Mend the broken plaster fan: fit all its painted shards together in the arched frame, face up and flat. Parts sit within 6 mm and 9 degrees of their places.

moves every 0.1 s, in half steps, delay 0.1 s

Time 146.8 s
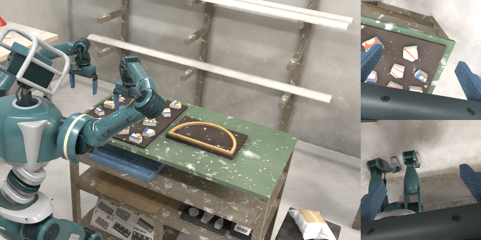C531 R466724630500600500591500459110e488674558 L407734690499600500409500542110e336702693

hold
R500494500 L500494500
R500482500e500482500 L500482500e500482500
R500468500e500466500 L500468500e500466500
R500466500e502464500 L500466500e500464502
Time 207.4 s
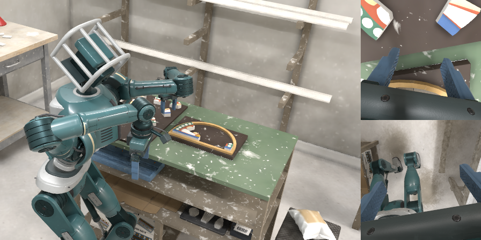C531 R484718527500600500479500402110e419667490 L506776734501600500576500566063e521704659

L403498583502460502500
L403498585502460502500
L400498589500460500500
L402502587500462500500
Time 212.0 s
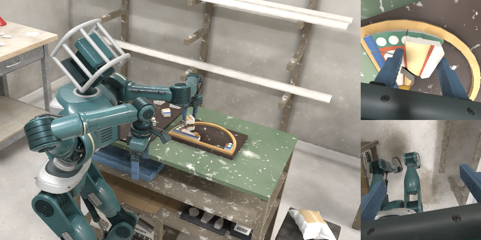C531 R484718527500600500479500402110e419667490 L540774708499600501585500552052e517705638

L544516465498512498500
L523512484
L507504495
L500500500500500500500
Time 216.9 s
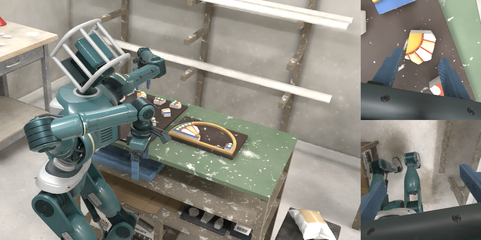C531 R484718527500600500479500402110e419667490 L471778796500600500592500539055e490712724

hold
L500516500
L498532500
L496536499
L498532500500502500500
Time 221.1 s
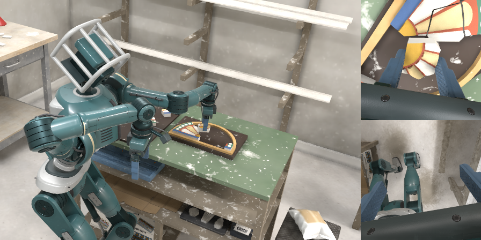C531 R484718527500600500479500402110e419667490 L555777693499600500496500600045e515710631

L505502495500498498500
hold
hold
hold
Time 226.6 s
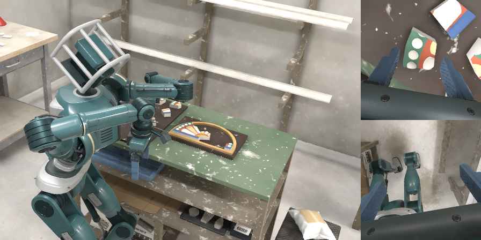C531 R484718527500600500479500402110e419668490 L485783724499600500499500600062e521710660

L500526498
L500516498
hold
hold
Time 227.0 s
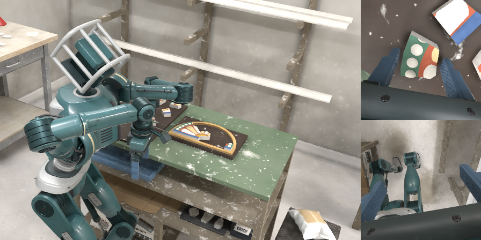C531 R484718527500600500479500402110e419668490 L485788724499600500499500600062e522713661

L500500500500500500479
hold
hold
hold
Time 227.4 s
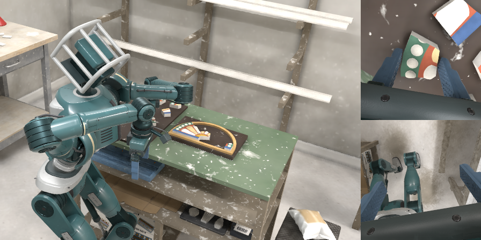C531 R484718527500600500479500402110e419668490 L485788724499600500499500600051e522713661

hold
hold
L500476500
L504452501500504500500
L519438497500524500500
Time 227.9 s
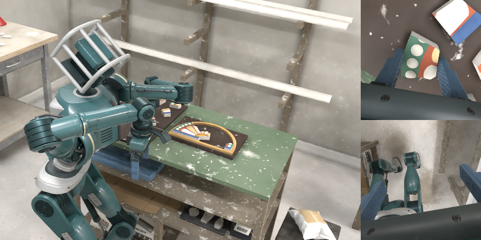C531 R484718527500600500479500402110e419668490 L485787724499600500499500600051e521712661

L537438494500548500500
L556458493500574500500
L568482493500592500500
L576498492500600500500
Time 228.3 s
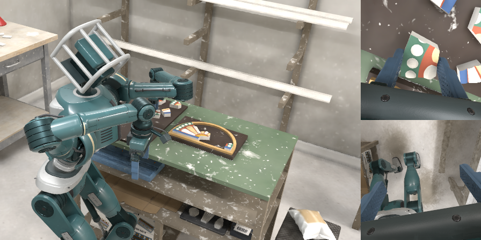C531 R484718527500600500479500402110e419668490 L492775723500600500531500595051e521706654

L578502493500602498500
L578500493500602498500
L577498490500604498500
L577498488500604500500
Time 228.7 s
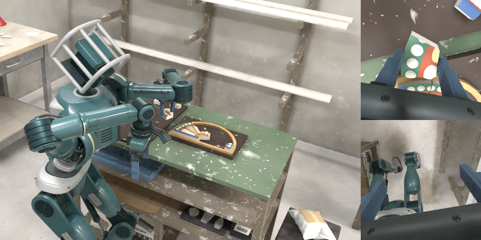C531 R484718527500600500479500402110e419668490 L509775721500600500587500549051e520706648

L575500490500602500500e497492491
L577500490500604500500
L579498491500604498500
L581500491500604498500
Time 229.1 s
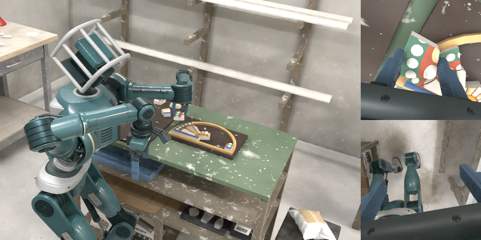C531 R484718527500600500479500402110e419667490 L525774719500600500597500474051e519705646

L581500491500602498500
L576502494500598500500
L568504495500592500500
L551510498498570500500
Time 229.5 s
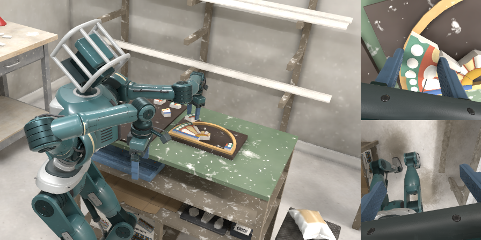C531 R484718527500600500479500402110e419667490 L542775717500600500553500415051e519706647

L533514499498546498500
L516510501500522498500
hold
L500500500
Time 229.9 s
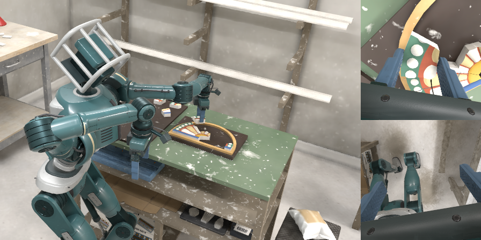C531 R484718527500600500479500402110e419667490 L550777717500600499517499402051e520707650

L498500500500500500500
hold
L500502500
L502510500
L502520500500502500500
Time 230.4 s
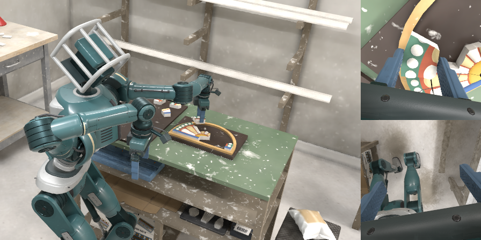C531 R484718527500600500479500402110e419667490 L550777717501600499517499401051e520707650

L502522498
L501518496
L499510494
L499506492
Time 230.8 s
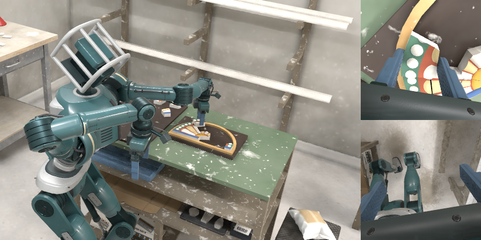C531 R484718527500600500479500402110e419667490 L550782717500600499516499401051e520710650

L499510494
L498516500
L497518506
L497516508
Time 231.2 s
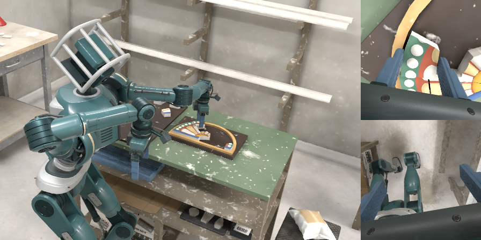C531 R484718527500600500479500402110e419667490 L550784716500600500516499401051e520711649

hold
hold
hold
L500502500500500500514
L500502500500500500507
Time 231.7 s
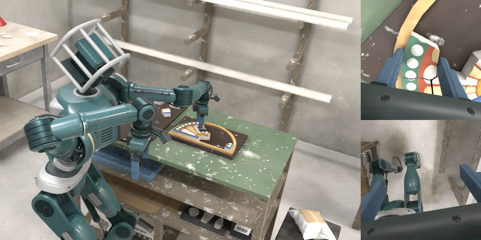C531 R484718527500600500479500402110e419667490 L550786717501600500516499401051e521712650

hold
hold
L500496500
L498478502500498500500
L492460509500494500500
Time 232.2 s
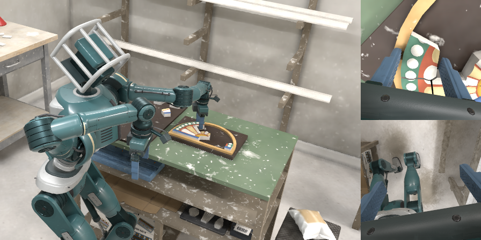C531 R484718527500600500479500402110e419667490 L550786717501600500516499401058e521712650

L469456529500478500500
L442464555500462500507
L423478572500448500500
L415490583500442500500
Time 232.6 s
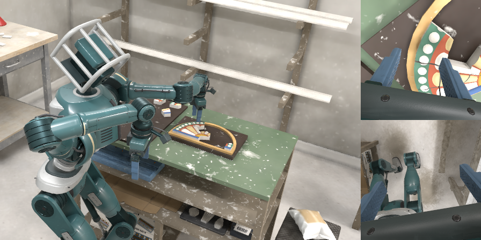C531 R484718527500600500479500402110e419667490 L543778723501600500531500405063e521708653

L409500586500438500500
L409502586500438500500
L407502584500438502500
L408502580500438502500
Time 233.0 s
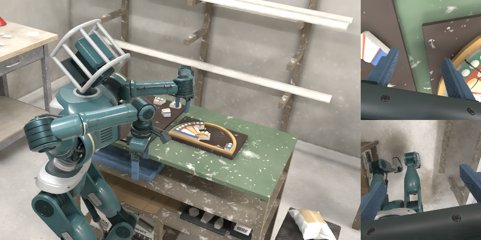C531 R484718527500600500479500402110e419667490 L524776741501600500569499428065e521707667

L410502580500438500500
L411502583500438500500
L411502585500438500500
L409500586502436500500
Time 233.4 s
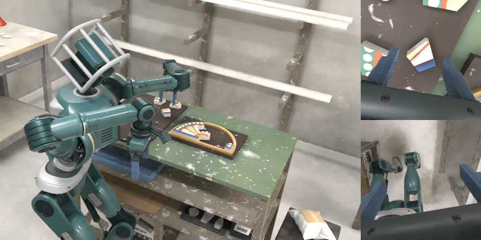C531 R484718527500600500479500402110e419667490 L502777760501600499596499472065e516709691

L409498586502438502500
L409498586500438502500
L408498588500438500500
L406498588502438500500
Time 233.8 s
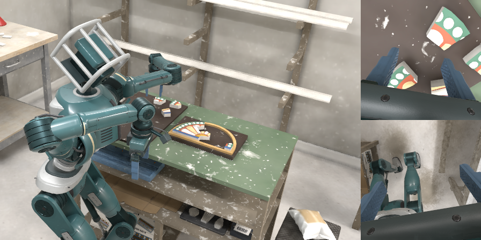C531 R484718527500600500479500402110e419667490 L485777776500600499599500513065e508711706

L409498586502436500500
L411498585502438500500
L416500581502442500500
L423502574502446500500
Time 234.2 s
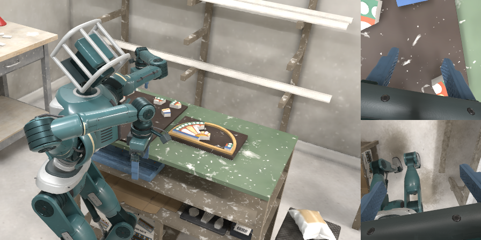C531 R484718527500600500479500402110e419667490 L465776795500600500583500556065e490713724

L442508555502458498500
L462512536502474498500
L483508517502488500500
hold
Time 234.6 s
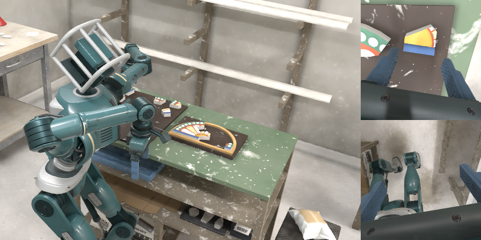C531 R484718527500600500479500402110e419667490 L451778807500600500561500579065e471716735

L502500502
hold
hold
L498516498
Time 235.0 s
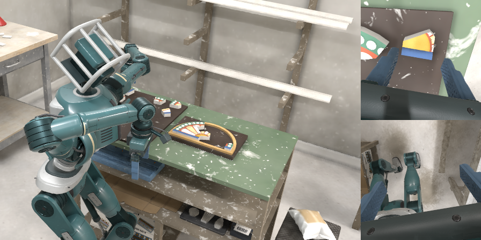C531 R484718527500600500479500402110e419667490 L451778807500600501560500580065e471716735

L496530497
L498534500
L500530500
L500530500
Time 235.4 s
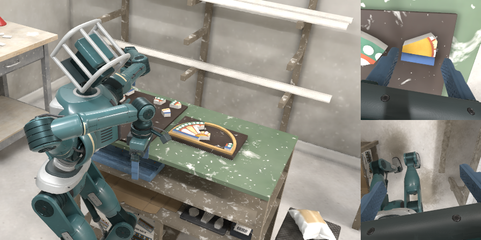C531 R484718527500600500479500402110e419667490 L451783807500600501561500580065e470716735

L500526500
L500516500
hold
hold
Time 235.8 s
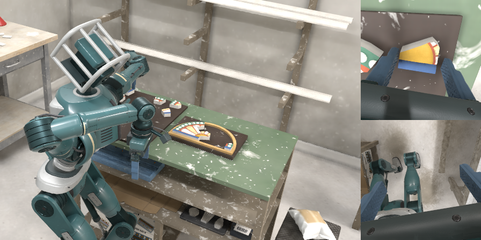C531 R484718527500600500479500402110e419667490 L451788807500600501561500580065e468717736

L500500500500500500480
hold
hold
hold
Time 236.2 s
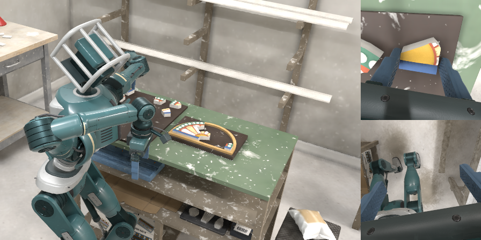C531 R484718527500600500479500402110e419667490 L451788807500600501561500580055e468717736

hold
hold
L498478500
L502454500
L518440489500506500500
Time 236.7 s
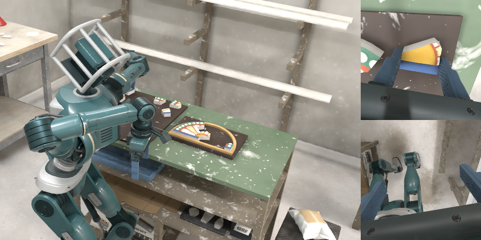C531 R484718527500600500479500402110e419667490 L450787807500600501560500580054e469717736

L537440474498514500500
L564454454500524500500
L587474439500532500500
L603490430498538500500e599492431
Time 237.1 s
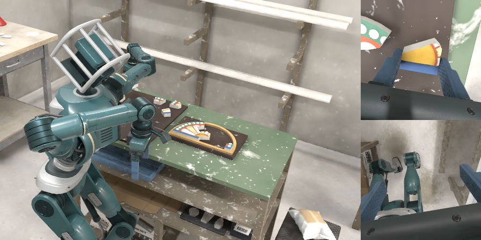C531 R484718527500600500479500402110e419667490 L458775802500600501568499573054e481714730

L605498428498540502500e589496428
L603500426498540500500e580494422
L602500424500542500500
L602498424500542500500
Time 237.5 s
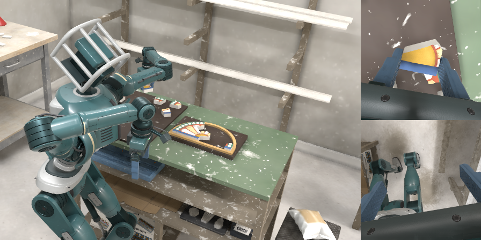C531 R484718527500600500479500402110e419667490 L480774787500600501586499551053e501712715

L603496426498540500500
L604498424498540500500
L606498422500540500500
L605498426500540500500
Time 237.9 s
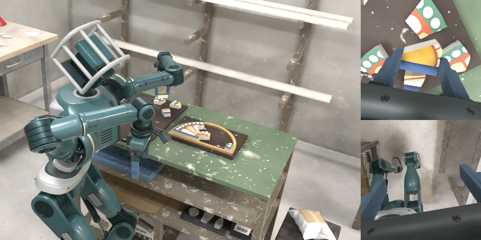C531 R484718527500600500479500402110e419668490 L502773771501600500597499523053e513710697

L603500430498540500500
L603502430498540500500
L603504428500540500500
L603504426500540500500
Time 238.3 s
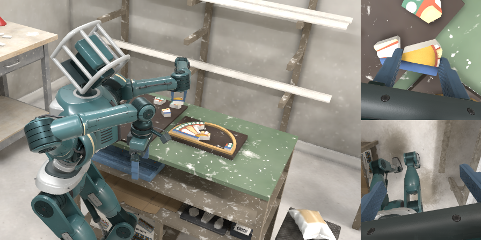C531 R484718527500600500479500402110e419668490 L525773756501600500600499493053e519709681

L601504428500540500500
L596502433500538500500
L589502438500534500500
L567508452498526500500
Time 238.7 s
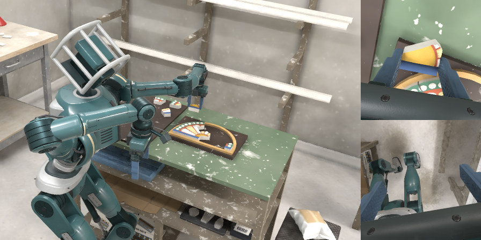C531 R484718527500600500479500402110e419668490 L549774739500600500592500462053e521711669

L542516468498516498500
L521512485500508498500
hold
hold
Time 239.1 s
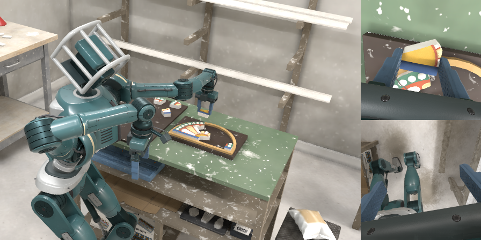C531 R484718527500600500479500402110e419668490 L557776733501600500588500452053e521712668

hold
hold
B501497500
B502492500
B503486500
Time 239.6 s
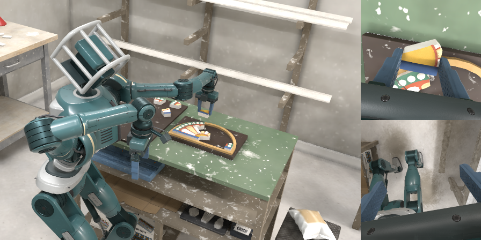C531 R484718527500600500479500402110e419668490 L557776733501600500588500452053e521712667

B504481500
B505476500
B507472500
B508469500
